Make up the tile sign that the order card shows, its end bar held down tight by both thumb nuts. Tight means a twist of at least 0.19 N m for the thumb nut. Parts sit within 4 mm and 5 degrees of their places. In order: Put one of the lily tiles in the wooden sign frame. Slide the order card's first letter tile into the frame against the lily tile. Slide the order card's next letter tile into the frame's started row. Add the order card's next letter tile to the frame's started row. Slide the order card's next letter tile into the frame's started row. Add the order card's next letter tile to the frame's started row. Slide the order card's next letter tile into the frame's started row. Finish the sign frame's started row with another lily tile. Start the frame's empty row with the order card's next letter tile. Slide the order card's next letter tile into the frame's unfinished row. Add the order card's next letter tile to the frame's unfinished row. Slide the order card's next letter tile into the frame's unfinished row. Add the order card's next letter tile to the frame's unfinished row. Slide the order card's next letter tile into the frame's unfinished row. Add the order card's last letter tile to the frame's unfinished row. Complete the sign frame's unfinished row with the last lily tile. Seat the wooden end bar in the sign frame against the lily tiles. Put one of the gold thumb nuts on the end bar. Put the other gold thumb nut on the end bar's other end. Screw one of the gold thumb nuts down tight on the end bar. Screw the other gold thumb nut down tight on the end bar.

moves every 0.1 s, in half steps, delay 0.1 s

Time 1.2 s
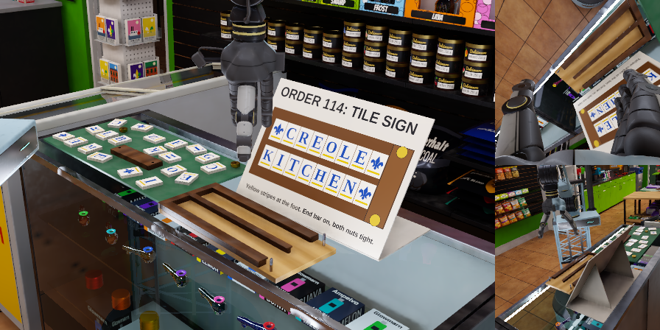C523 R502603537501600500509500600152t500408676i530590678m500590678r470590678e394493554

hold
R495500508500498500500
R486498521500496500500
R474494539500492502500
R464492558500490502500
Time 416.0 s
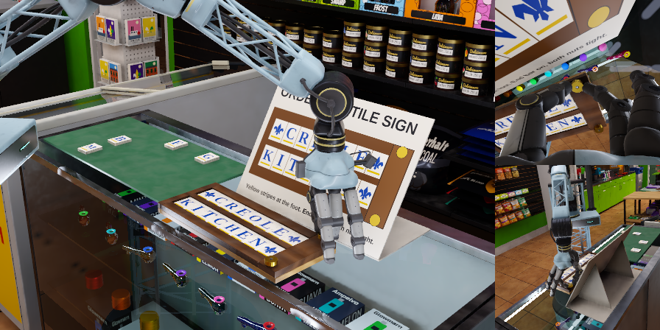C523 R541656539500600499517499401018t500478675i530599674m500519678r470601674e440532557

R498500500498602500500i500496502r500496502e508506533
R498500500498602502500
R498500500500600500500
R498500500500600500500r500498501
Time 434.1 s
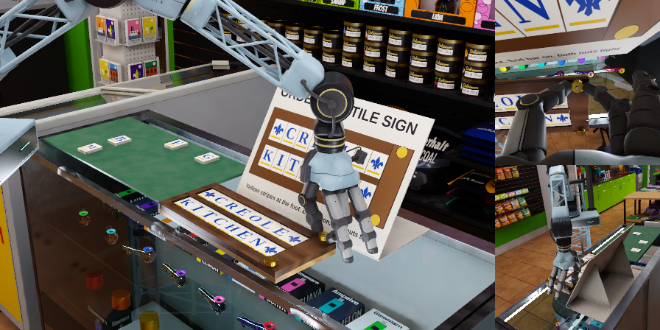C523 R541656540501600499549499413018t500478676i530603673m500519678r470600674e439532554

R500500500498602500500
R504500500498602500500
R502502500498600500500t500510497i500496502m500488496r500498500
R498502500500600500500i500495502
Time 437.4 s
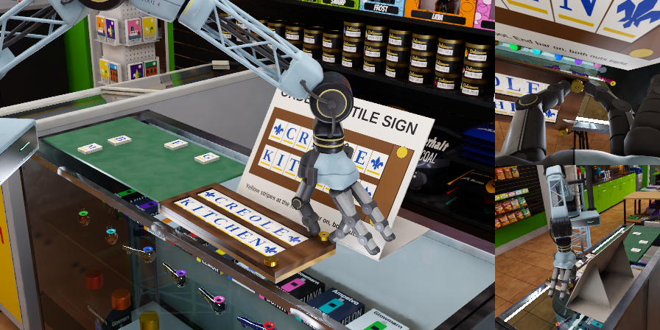C523 R541656540502600499580498440022t500476676i530625657m500521679r470622659e438532550

Rt500509497i500493506m500486495r500494505
Ri500491507r500492506
Ri500491507r500494505
Ri500494504r500496503
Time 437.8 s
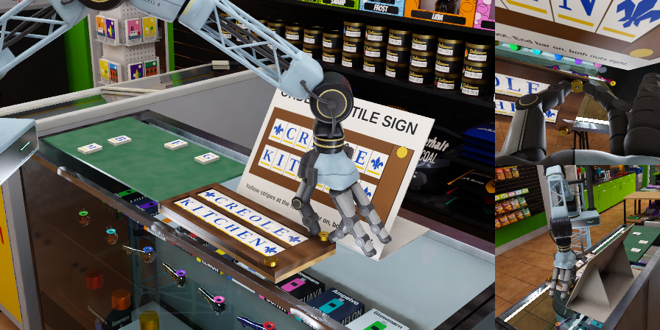C523 R541656539502600499580498440019t500477675i530615665m500520678r470614666e438532550

Ri500497502r500498501
Rr500498501
R500500500500502500500i500496502
R498500500500522500500r500496502
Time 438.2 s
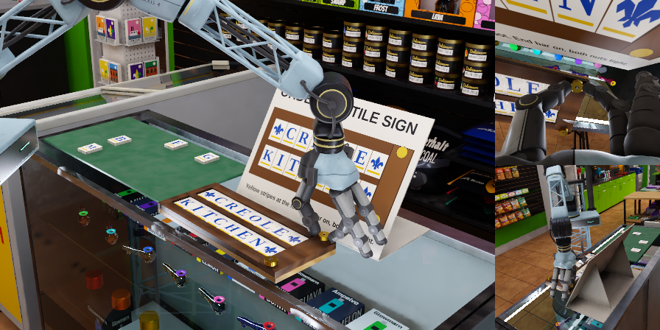C523 R541656539502600499580498440019t500477675i530609670m500520678r470608670e438532550

R498500500498548500500i500496502r500495503
R498500500498566500500i500495503r500495503
R500500502500568500500t500506498m500490496r500496502
R498498500500548500500t500502500i500499500m500496499r500499500
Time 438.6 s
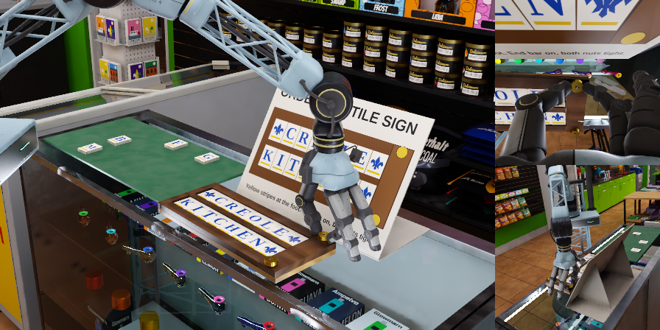C523 R541656539502600498560498420018t500478675i530604672m500519678r470604672e439532553

R498496500500522500500t500499500i500503498m500499500r500503498e500500502
R500494500498534500500t500499500m500501500
R500494500496566500500t500498500
R500494502494590499500
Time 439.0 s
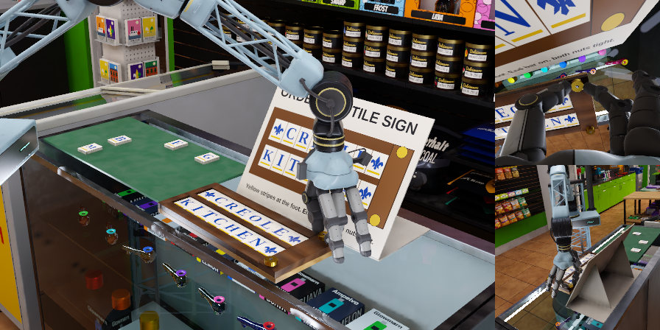C523 R541656539501600498536498407021t500476676i530604672m500520678r470604672e439532556

R500498502496596500500t500498500m500502500
R500504498498590500500i500506496m500504500r500506497
R500508498500556500500i500513491r500512492
R500508502500522500500t500502500i500519486m500498500r500517486
